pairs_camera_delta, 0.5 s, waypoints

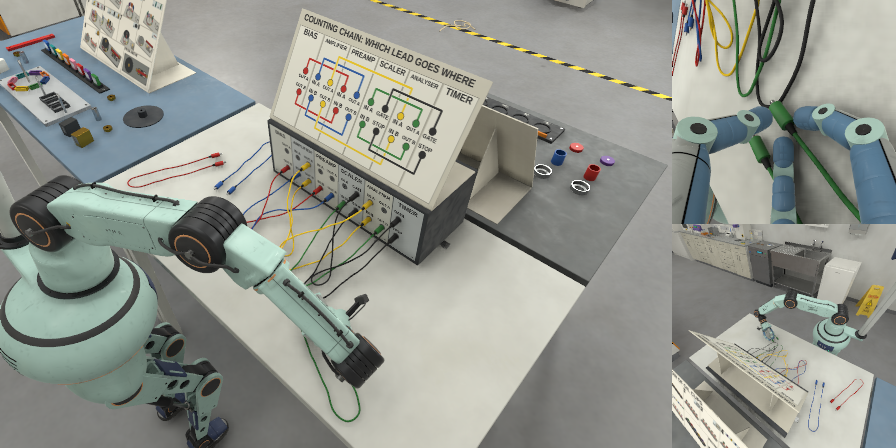R -45 203 1062, -33 -18 93, 21 94 26, 21, tips 0 -19 146, 16 9 146, -16 9 146. Base. Camera 925, 0 -69 -72

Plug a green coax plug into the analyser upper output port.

position x=+0 y=+2 z=+2 rotation rx=-0.1 ry=-0.3 rz=+0.3 grip=-21 thumb thumb_x=+0 thumb_y=+0 thumb_z=+0 index index_x=-18 index_y=-10 index_z=-9 middle middle_x=+18 middle_y=-10 middle_z=-9 | base forward=+0 left=+0 turn_left=+0.0
